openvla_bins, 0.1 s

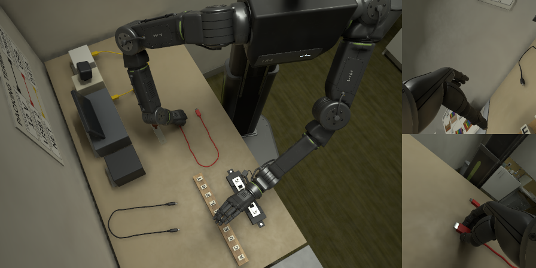R -102 -56 1333, -5 34 94, 91 -37 18, 12, tips 12 25 105, 20 48 105, 5 50 104, -8 34 48, -18 34 44. L 81 280 1038, -46 84 29, 63 8 77, 81, tips 13 10 103, 18 -89 104, 3 -90 105, -11 -90 102, -24 -88 86. Base. Camera 1198, 1 -42 -91

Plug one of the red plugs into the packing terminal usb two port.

128 128 128 128 128 128 1 128 128 128 128 128 128 128 128 128 128 128 128 128 128 128 128 128 128 128 128 128 255 128 128 128 128 128 128 128 128 128 128 128 128 128 128 128 128 128 128
